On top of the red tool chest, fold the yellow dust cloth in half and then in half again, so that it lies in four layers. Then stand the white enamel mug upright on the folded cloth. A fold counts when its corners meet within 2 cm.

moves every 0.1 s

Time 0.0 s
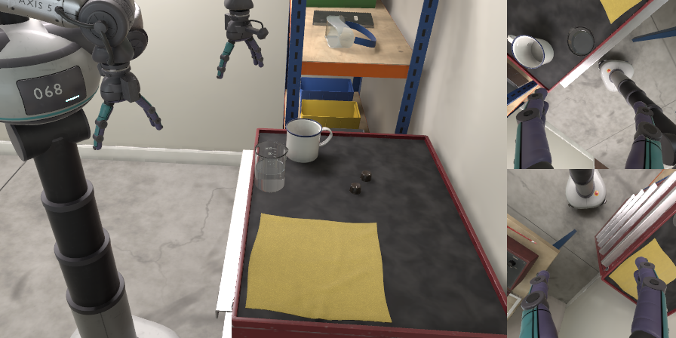C535 R454586394500600500575500566083t500450596i508549597m492549597e399532395 L495586459500600500424500434083t500550596i508451597m492451597e444523450

hold
L501501496500502500500t500496500i500504500m500504500
L502502489499504499500t500493500i500507500m500507500
L504505478498508499500t500490500i500510500m500510500
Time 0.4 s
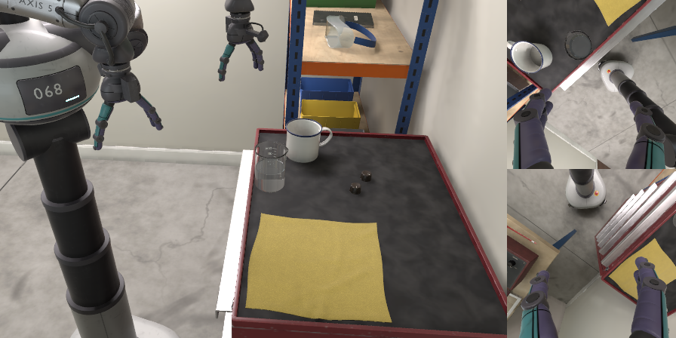C535 R454586394500600500575500566083t500450596i508549597m492549597e400532395 L496586455501600499422500438077t500545596i508456597m492456597e444523449

L507508466497512498500t500490500i500510500m500510500
L508510458496515498500t500491500i500511500m500511500
L509511454496516498500t500493500i500511500m500511500
L509512454496517498500t500494500i500511500m500511500
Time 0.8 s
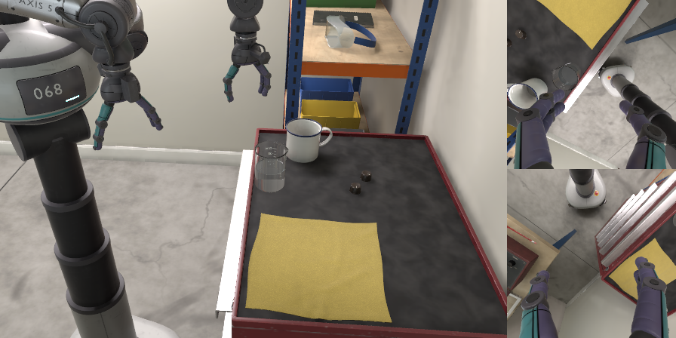C535 R454586394500600500575500566083t500450596i508549597m492549597e400532395 L500591437503600494410500457053t500534596i508469597m492469597e447526445

L509512453496517497500t500495500i500511500m500511500
L510511453496517497500t500494500i500511500m500511500
L509511453496517498500t500493500i500511500m500511500
L509511454495517498500t500492500i500505500m500505500
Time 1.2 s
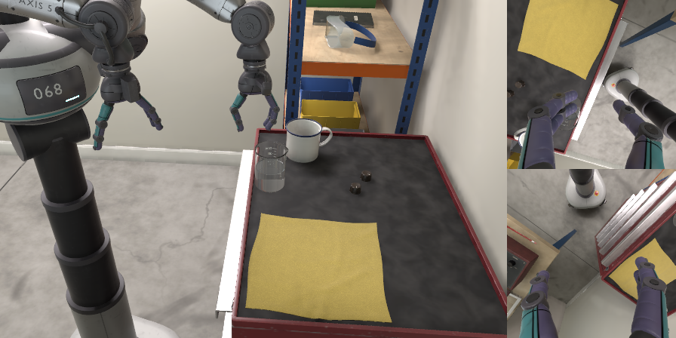C535 R454586394500600500575500566083t500450596i508549597m492549597e400532395 L504596416504599487402501482034t500527597i508482597m492482597e453532440

L510511454495517497500t500492500i500504500m500504500
L510511455496517497500
L509511457496516498500t500494500
L507509465497513498500t500497499i500502499m500502499
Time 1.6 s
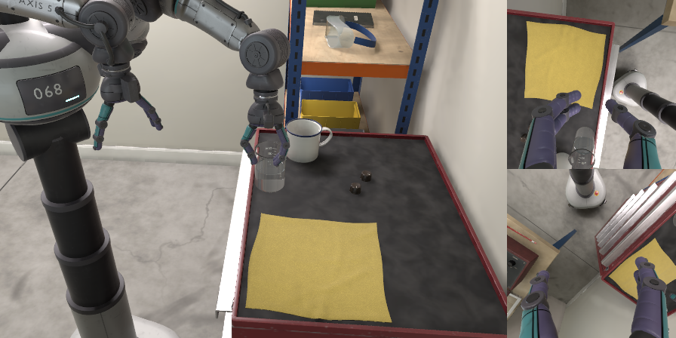C535 R454586394500600500576500566083t500450596i508549597m492549597e400532395 L508601397503598481400504506024t500519597i508484597m492484597e461542435

L505506475498509498500t500492498i500506498m500506498
L502502486498505499500t500497500i500501500m500501500
Li500499500m500499500
L500500500
hold
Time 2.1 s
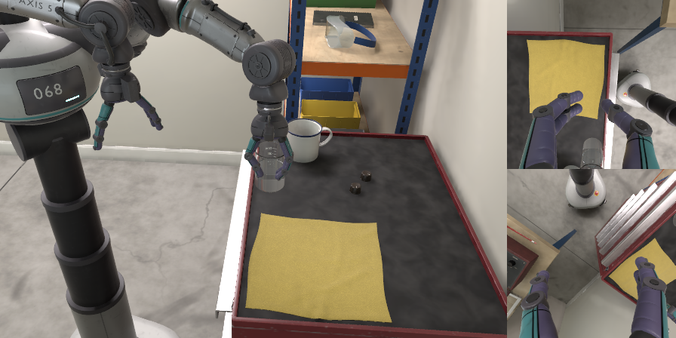C535 R454586394500600500576500566083t500450596i508549597m492549597e400532395 L509602392503598478401505512019t500516596i508485596m492485596e464547433

hold
R499501500 L500501500
R499506500e500507500 L500506500e498509498
R500513500e500515500 L500513500e498516498
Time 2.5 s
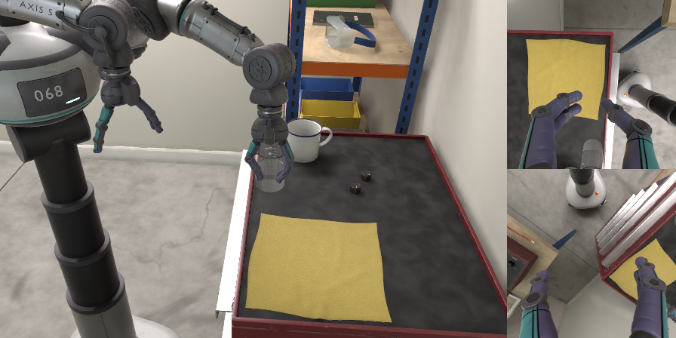C535 R454588394500600500576500566083t500450596i508549597m492549597e399533395 L509604392503598478401505512019t500516596i508485596m492485596e463549433

R500520501e500520500 L500519500e499520499
R500525501e501521500 L500524500e500522499
R500526500e501522500 L499526501e500522499
R500522500e500521500 L499523501e500521500
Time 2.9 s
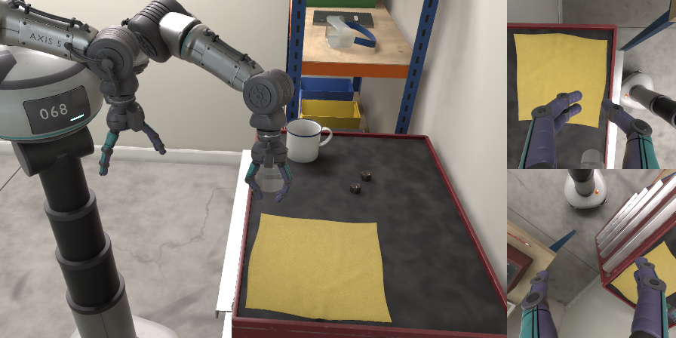C535 R454599394500600500576500566083t500450596i508549597m492549597e400543395 L509615392503598478401505512019t500516596i508485596m492485596e463558432

R499520500e500521500 L500520500e500521500
R499519500e500521500 L500519500e500521500
R500521500e500521500 L500521500e500521500
R500521500e500521500 L500521500e500521500
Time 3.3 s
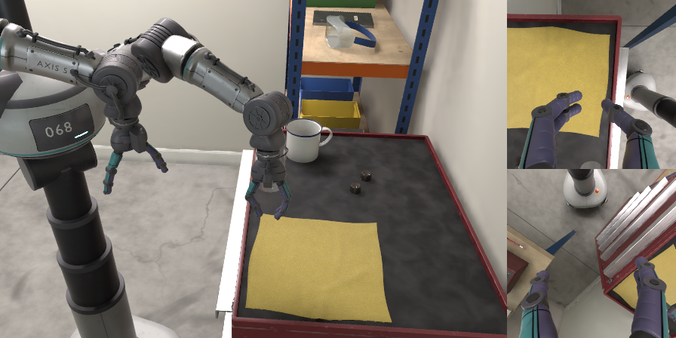C535 R454608394500600500575500566083t500450596i508549597m492549597e400552394 L509624392503598478401505512019t500516596i508485596m492485596e463567432

R500521501e500521500 L500521500e500521500
R500520501e500521500 L499520500e500520500
R500519500e500520500 L499519500e500520500
R499518500e500520500 L500518501e500520500
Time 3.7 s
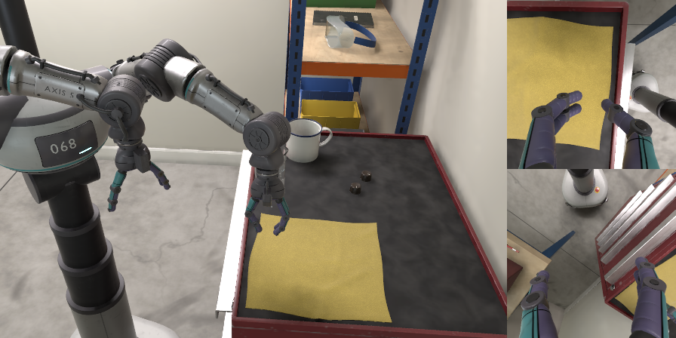C535 R454616394500600500575500566083t500450596i508549597m492549597e400561394 L509633392503598478401505512019t500516596i508485596m492485596e463576432

R499516500e499520500 L500516501e500519501
R500511500e499517501 L500511500e500516501
R500505500 L500505500
hold
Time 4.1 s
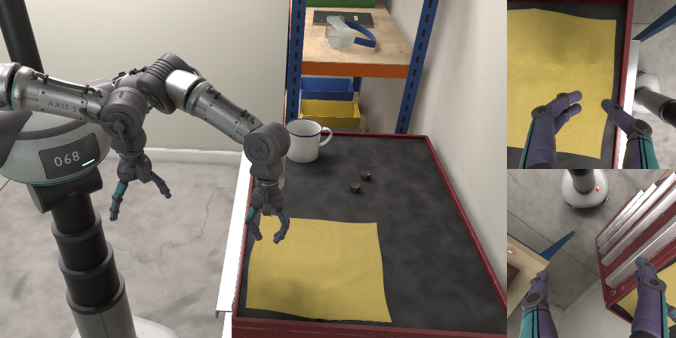C535 R454620394500600500575500566083t500450596i508549597m492549597e399567395 L509637392503598478401505512019t500516596i508485596m492485596e463583433

hold
hold
hold
L499504501502500500500
L497508501505500501500
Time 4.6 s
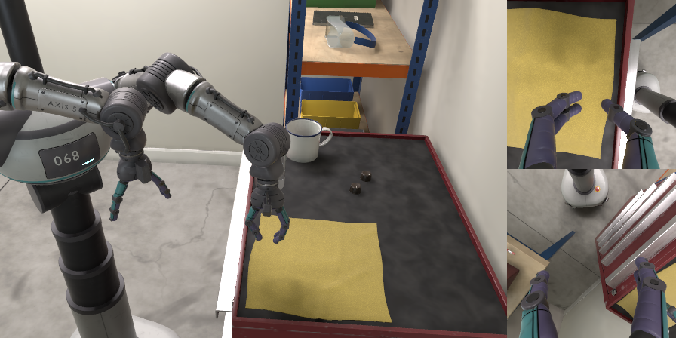C535 R454620394500600500576500566083t500450596i508549597m492549597e399567395 L509637392503598479401505512019t500516596i508485596m492485596e463583432

L496514502509500501500
L495519503511500501500
L495521503511500501500
L496519503510499501500
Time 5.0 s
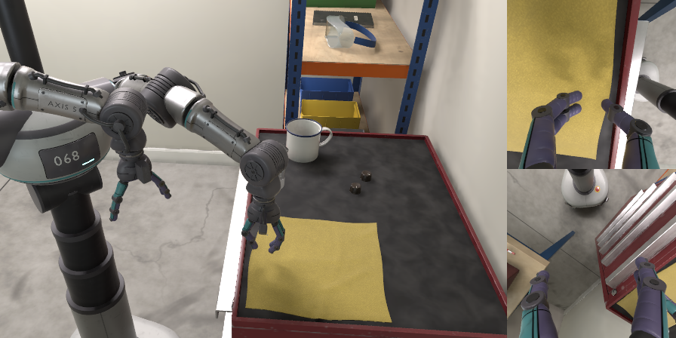C535 R454620394500600500575500566083t500450596i508549597m492549597e399567395 L507645393501600494401502513019t500516596i508485596m492485596e464589429

L497515502506500501500
L498510501503500501500
L500506500
L500504500
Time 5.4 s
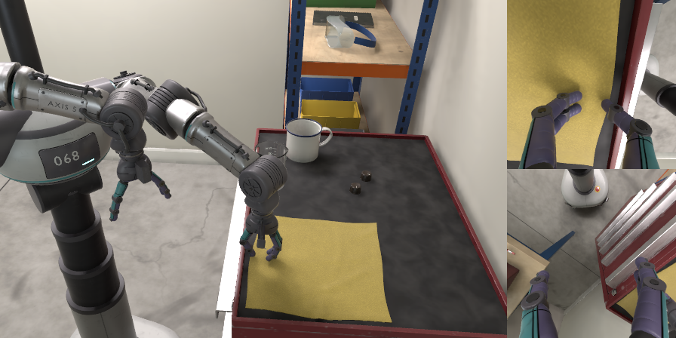C535 R454620394500600500575500566083t500450596i508549597m492549597e399567395 L506650394500600500401500512019t500516596i508485596m492485596e464594428

hold
hold
Lt500501500
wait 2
L500501500
L500502500
hold
Lt500502500
hold
Li500499501m500499501
L500502501
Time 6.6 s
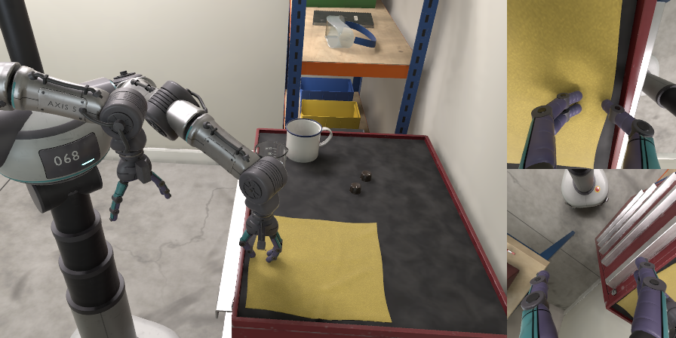C535 R454621394500600500575500566083t500450596i508549597m492549597e399567395 L506650394500600500401500512019t500516595i508485596m492485596e464594428

L500502504t500498500i500501500m500501500
L500502508500499500500t500493498i500505499m500505499
L501502514t500492498i500505499m500506499
L501502519500498500500t500495499m500504499
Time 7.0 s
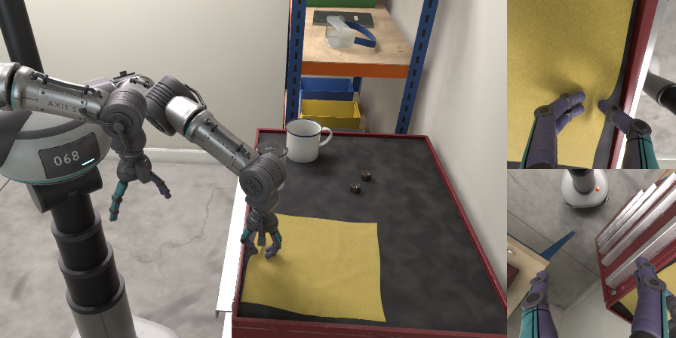C535 R454621394500600500576500566083t500450596i508549597m492549597e399567395 L506651397500600500401500511010t500511594i508489595m492489595e464591429

L501501521500498500500t500499500m500501500
L501501521500498500500t500501501
L501501516500498500500t500502501i500499501m500499501
L501501511i500498501m500498501
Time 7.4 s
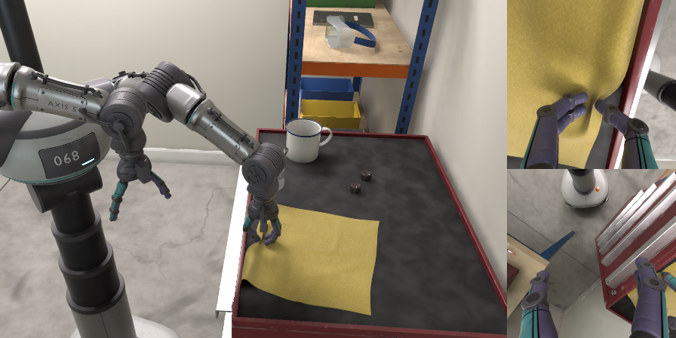C535 R454620394500600500575500566083t500450596i508549597m492549597e399567395 L507651405500600500400500508007t500509594i508491595m492491595e462585430

L501501506t500503501
Li500498501m500498501
L500501501t500502501
Li500498501
Lt500501501i500499501m500499501
Lt500497500i500502500m500502500
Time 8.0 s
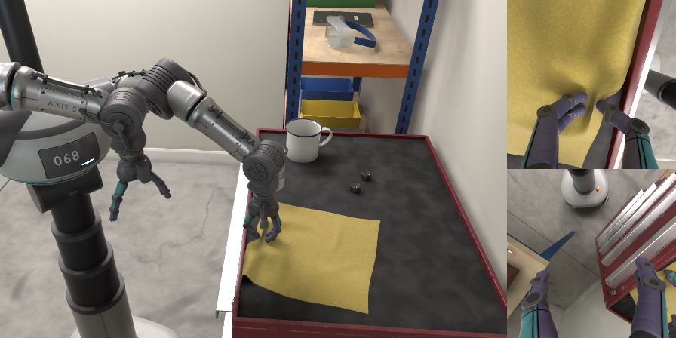C535 R454621394500600500575500566083t500450596i508549597m492549597e399567395 L507651407500600500400500508008t500510594i508491596m492490596e462585431

Lt500496499m500503499
Lt500496499i500503499m500503499
Lt500497499m500503499
Li500502500m500502500
Lm500502500
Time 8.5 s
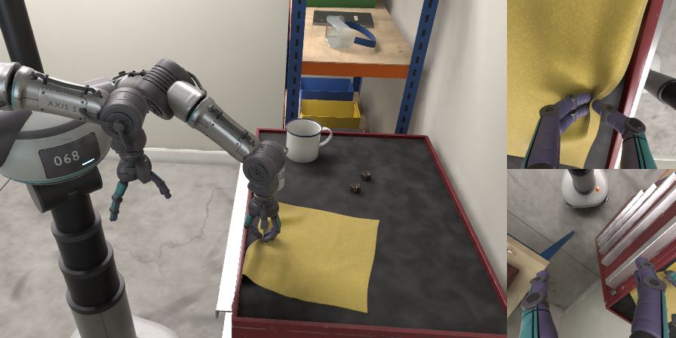C535 R454621394500600500575500566083t500450596i508549597m492549597e399567395 L507651407500600500400500508001t500506593i508494595m492494595e463585431

hold
Lt500498500i500501500
hold
L497498500i500501500m500502500
L493494500i500502500
L486488500t500498500
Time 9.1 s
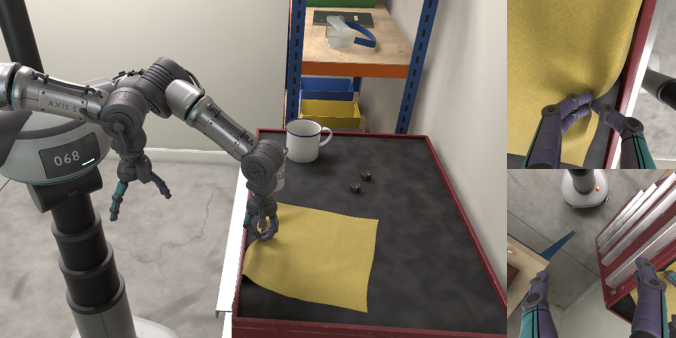C535 R454621394500600500575500566083t500450596i508549597m492549597e399567395 L506650407500600500400500508000t500505594i508495595m492494595e461583431

L480483500i500502500m500502500e484481503
L474481500t500498499m500503499e483476507
L470480500500501500500t500497499i500503499e481474511
L468480499500502500500e481475512
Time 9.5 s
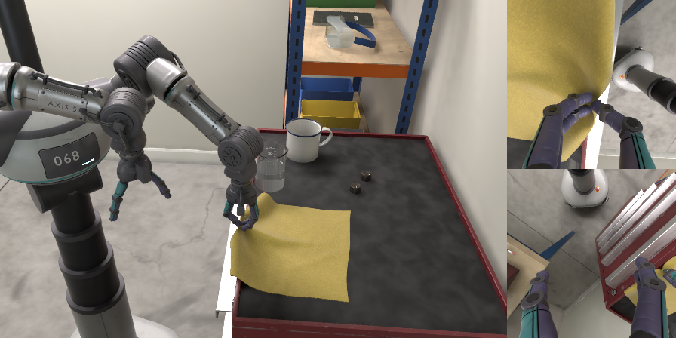C535 R454621394500600500576500566083t500450596i508549597m492549597e399567395 L495642407500600500400500509000t500505594i508495595m492495595e453574434

L469481500500502501500e483478513
L476486500500502501500m500503499e487484511
L484491500e491490507
L492495500e496495504
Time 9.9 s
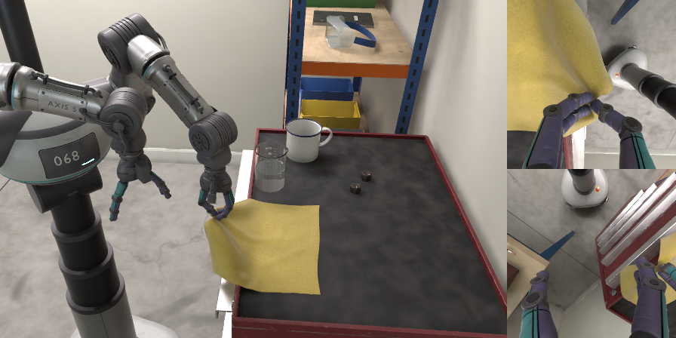C535 R454620394500600500575500566083t500450596i508549597m492549597e399567395 L485636406500600500401500511000t500504594i508495595m492495595e447566438

hold
hold
hold
hold
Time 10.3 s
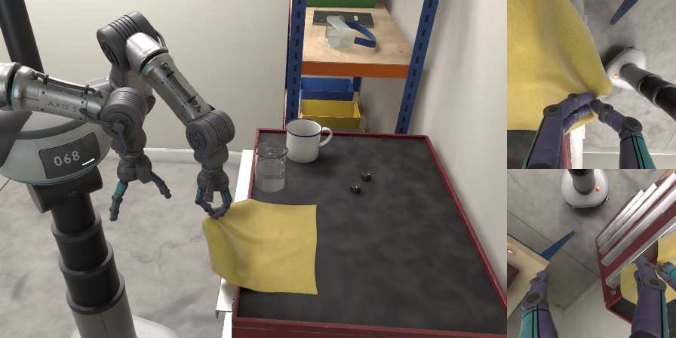C535 R454621394500600500575500566083t500450596i508549597m492549597e399567395 L484636406500600500401500511000t500504594i508495595m492495596e447566438

hold
hold
hold
hold
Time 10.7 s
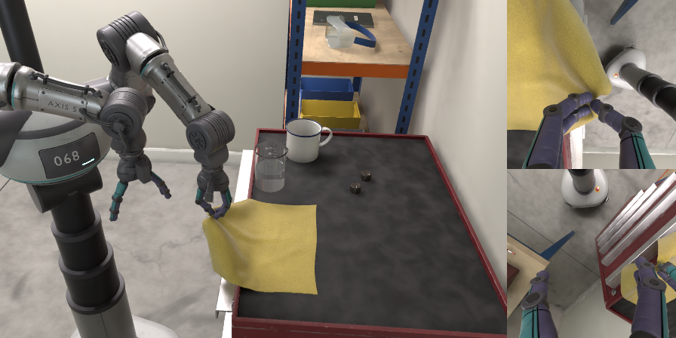C535 R454621394500600500575500566083t500450596i508549597m492549597e399567395 L484636406499600500401499511000t500504594i508495595m492495596e447566438

L501499500
L505495500e505499503
L511491499e511499506
L521487499e516502505
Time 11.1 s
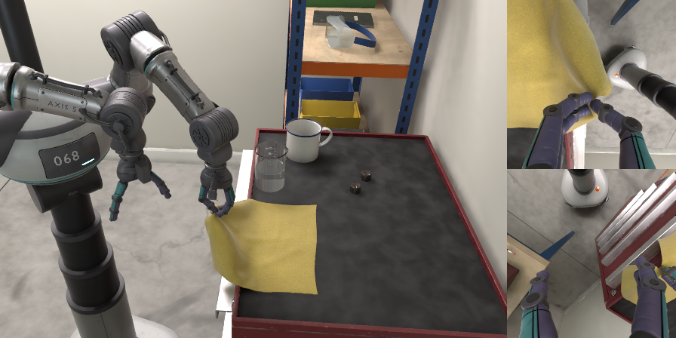C535 R454620394500600500576500566083t500450596i508549597m492549597e399567395 L486634406500600500401500511000t500504594i508495595m492495596e450566440

L529484498e520507502
L536485497e525513500
L539489496e529519499
L541496496500500499500
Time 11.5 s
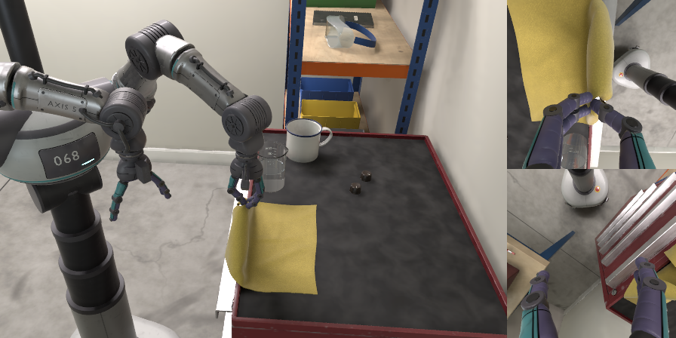C535 R454621394500600500575500566083t500450596i508549597m492549597e399567395 L501628405499600500401499511000t500504594i508495595m492495596e460571440

L541503496
L539511496498500497500
L536519496497500496500
L531525497496500495500
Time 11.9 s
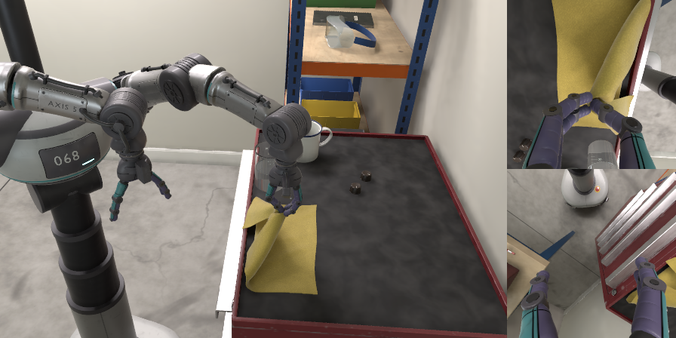C535 R454621394500600500575500566083t500450596i508549597m492549597e399567395 L518632403502600498401503511000t500504594i508495595m492495596e474587439

L526528498495500494500
L518528498496500495500
L511525499497500496500
L506518499
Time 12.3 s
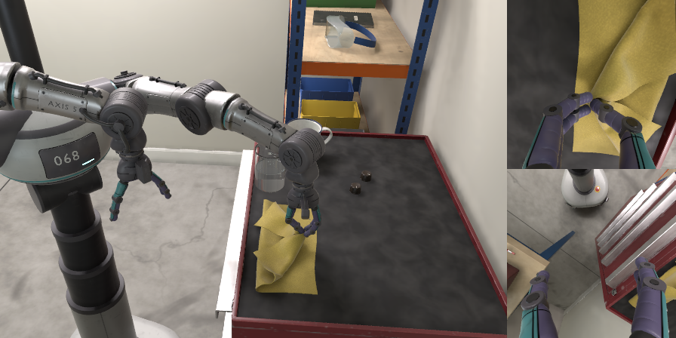C535 R454621394500600500575500566083t500450596i508549597m492549597e399567395 L527644402509599493401510511000t500504594i508495595m492495596e478598439

L503511499
L501505499
L500502500
hold
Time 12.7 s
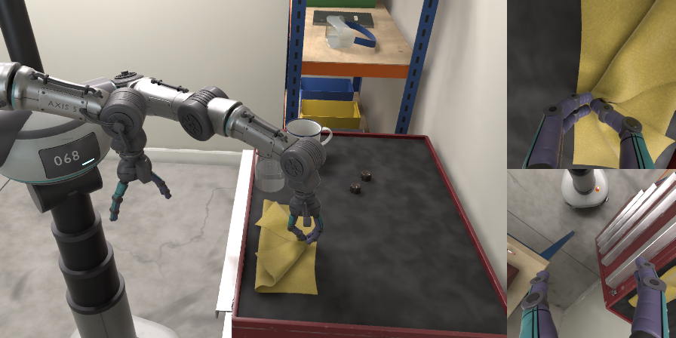C535 R454621394500600500576500566083t500450596i508549597m492549597e399567395 L527648402510599492401511511000t500504594i508495595m492495596e479601439

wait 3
Lt500498499i500502499m500502499
Lt500502500i500498500m500499500
Lt500506501i500494501m500495501
Lt500508502i500493501m500493501
hold
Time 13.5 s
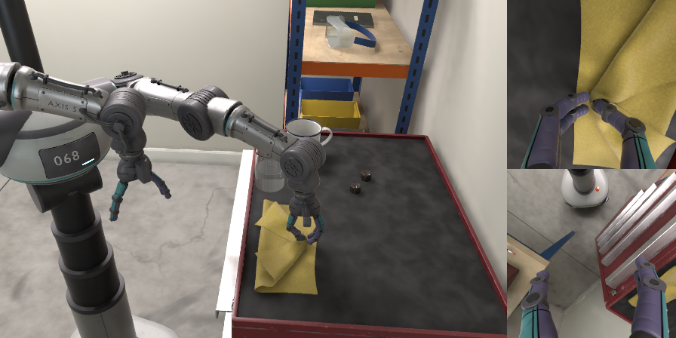C535 R454621394500600500575500566083t500450596i508549597m492549597e399567395 L527648402510599492401511511006t500509595i508491596m492491596e479601439

hold
hold
hold
L498494500
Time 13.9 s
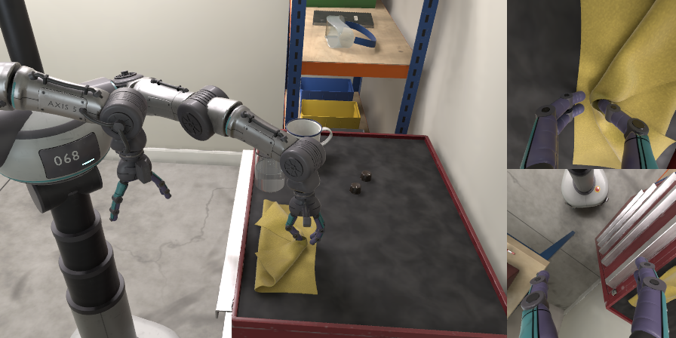C535 R454621394500600500575500566083t500450596i508549597m492549597e399567395 L527647402510599492401511511013t500512596i508488596m492488597e479601439

L496488501500499500500t500498500i500501500m500501500
L493485501500496500500t500497499
L490486500500493501500t500493498i500504499m500505499
L489491500501488502500t500499500i500502500m500502500
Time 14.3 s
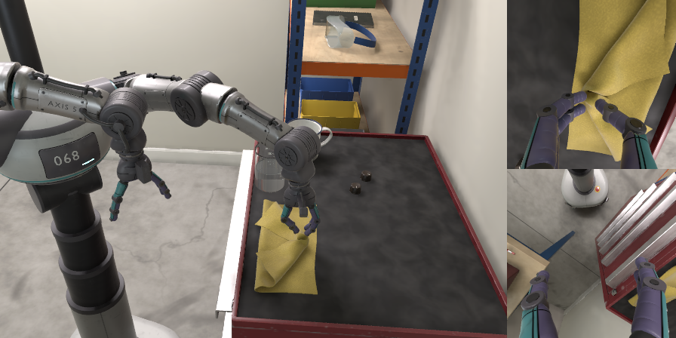C535 R454621394500600500576500566083t500450596i508549597m492549597e399567395 L524642402510599493401510503006t500508595i508490596m492490596e476593439

L488497500501484503500t500497499i500502499m500502499
L488501500501482503500t500502501i500500501m500500501
L488501499501482503500
L488502499501482503500
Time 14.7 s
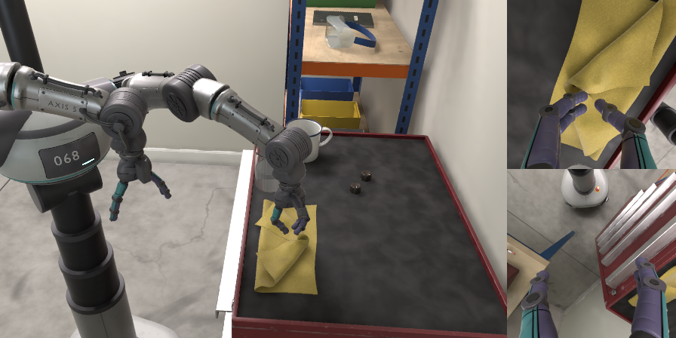C535 R454621394500600500575500566083t500450596i508549597m492549597e399567395 L519642402506600497403505477007t500509596i508491597m492491597e473589437

L488502500501482503500
L488501500501482503500
L488501499500482503500
L488502499500482503500
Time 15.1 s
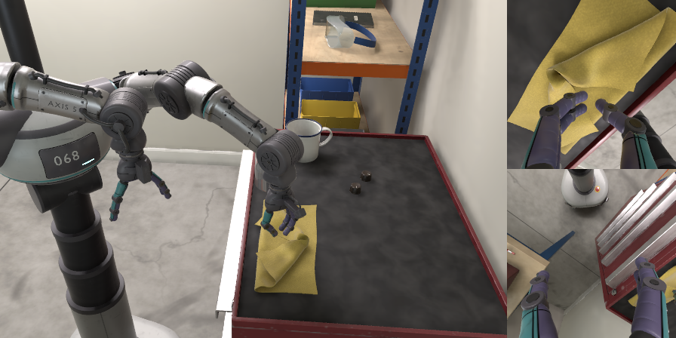C535 R454621394500600500576500566083t500450596i508549597m492549597e399567395 L514643402502600499413501451007t500510596i508491597m492491597e470587435

L488503500501483503500
L489508500501487502500
L490514500500491501500
L494515498
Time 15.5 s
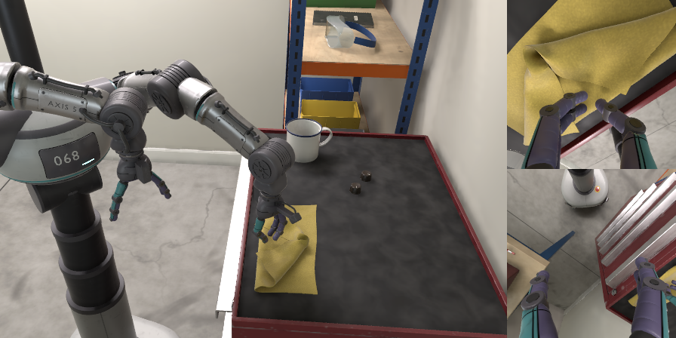C535 R454621394500600500576500566083t500450596i508549597m492549597e399567395 L509647402500600500423500437007t500510596i508491597m492491597e467586434

L499512494500499499500
L504507488499500497500
L509502483498500496500
L511500480497501495500
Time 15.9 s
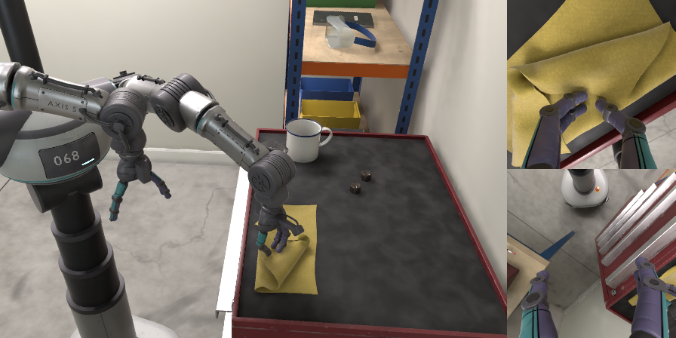C535 R454621394500600500575500566083t500450596i508549597m492549597e399567395 L512650396504600498423502437007t500510596i508491597m492491597e469592432

L512500480496501493500
L513499480494501489500
L513499481493501486500
L513499482492501485500
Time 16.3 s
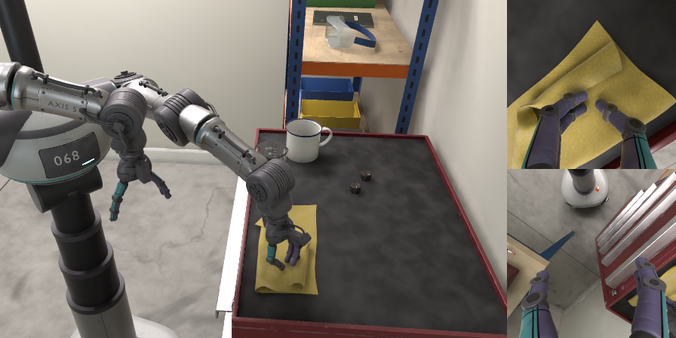C535 R454621394500600500576500566083t500450596i508549597m492549597e399567395 L518650387521597489423510437007t500510596i508491597m492491597e469598430

L514498482491502485500
L515499483491503484500
L516499484491503484500
L515499485491503484500
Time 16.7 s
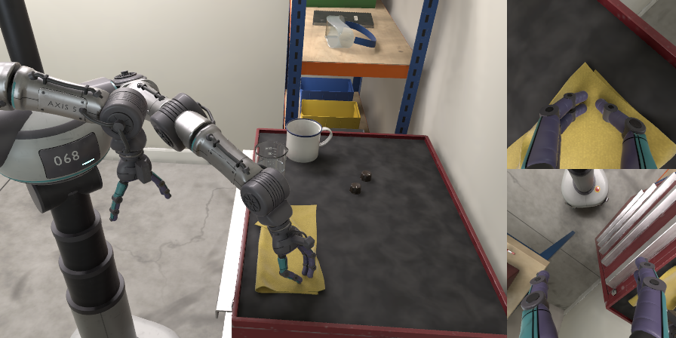C535 R454621394500600500576500566083t500450596i508549597m492549597e399567395 L525649380542587475424519438007t500510596i508491597m492491597e468600429

L515499486491503484500
L515500488491504484500
L515499489490505485500
L513495491492504487500
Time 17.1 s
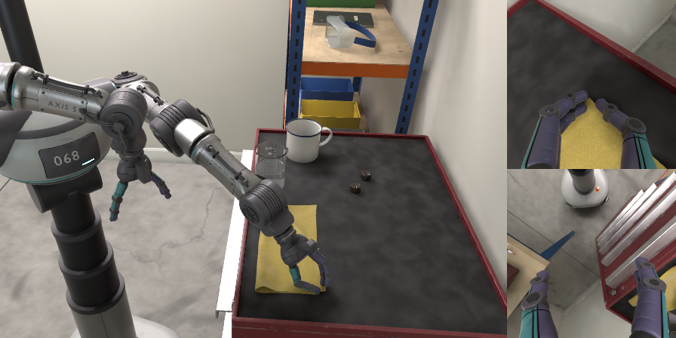C535 R454621394500600500575500566083t500450596i508549597m492549597e399567395 L531649374558571461425528440007t500510596i508491597m492491597e467603428

L511490493494503489500
L507487496496502493500
L503488499498501497500
L501492500
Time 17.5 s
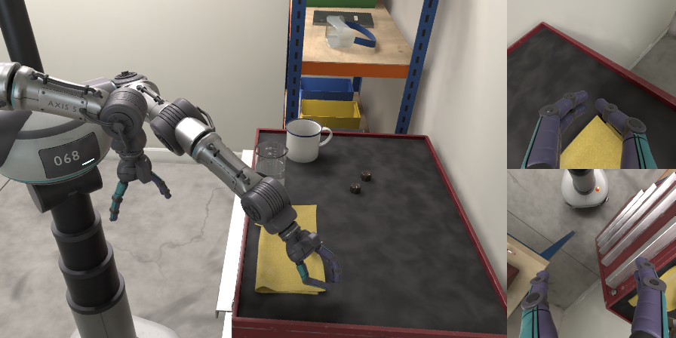C535 R454621394500600500576500566083t500450596i508549597m492549597e399567395 L534644373563564456426531440007t500510596i508491597m492491597e468602428

hold
hold
hold
L497499504501499503500
L494499509503499506500
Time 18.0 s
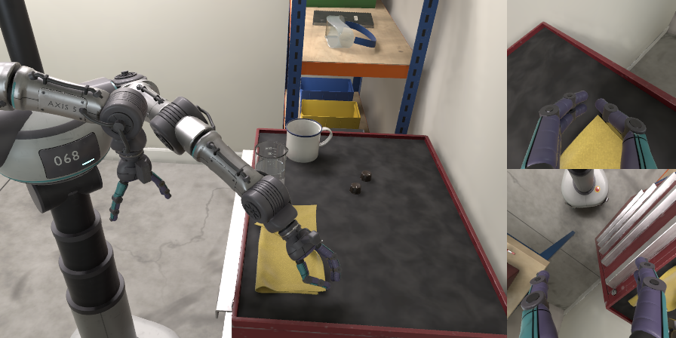C535 R454621394500600500575500566083t500450596i508549597m492549597e399567395 L534643373562565457426531440007t500510596i508491597m492491597e468601428

L489499515506498510500
L485499520508498514500
L483499522509498516500
L483499523510497516500
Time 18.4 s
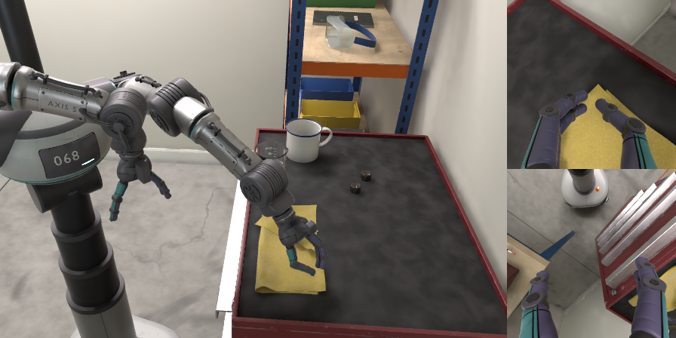C535 R454621394500600500575500566083t500450596i508549597m492549597e399567395 L528643381550580466423523441007t500510596i508491597m492491597e466592430

L484499523510497516500
L484499522509497516500
L484499523509497516500
L484499523510497516500
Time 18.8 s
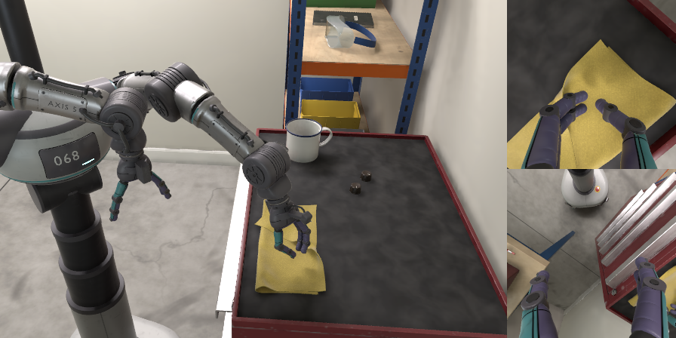C535 R454621394500600500576500566083t500450596i508549597m492549597e399567395 L521643391530593480421513440007t500510596i508491597m492491597e466586433

L483499523510497516500
L484499522509497516500
L484502521509498515500
L485506518508498512500
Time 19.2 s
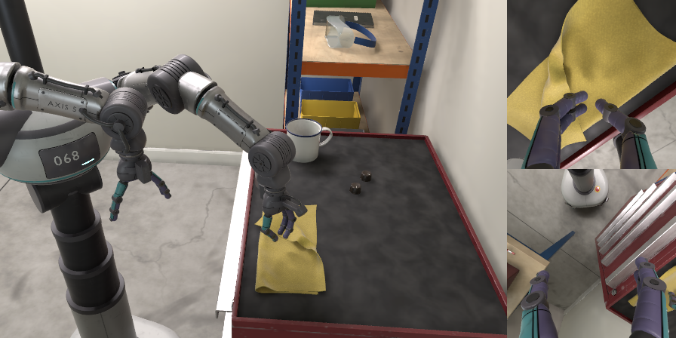C535 R454621394500600500575500566083t500450596i508549597m492549597e399567395 L513644401508600495422503438007t500510596i508491597m492491597e468584435

L488511513505498508500
L492515508502499504500
L499513509501500502500
L505508512
